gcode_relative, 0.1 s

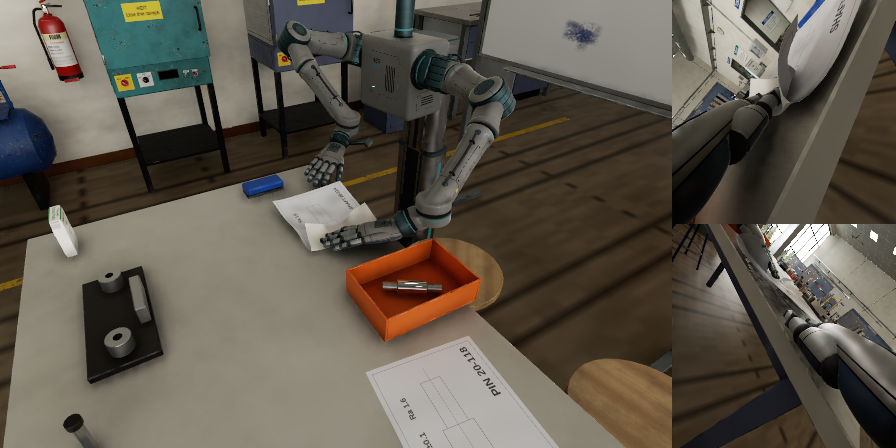R 469 136 845, 34 8 -94, 79 52 33, 26, tips 56 104 74, 27 140 93, 4 150 97, -18 142 92, -39 120 81. L 607 456 837, 33 -11 -94, -68 66 -32, 26, tips 55 -104 74, 27 -140 92, 5 -150 97, -17 -142 92, -40 -120 81. Camera 1102 1032 1492, -48 -65 -59, -80 60 -2

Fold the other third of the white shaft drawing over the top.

T1 G91 G1 X10.8 Y4.0 Z-0.6 A0.0 B0.0 C0.0 S25.8
T2 G91 G1 X0.0 Y0.0 Z0.0 A0.0 B0.0 C0.0 S25.5
T2 M100 (thumb) 1.3 0.7 -0.8
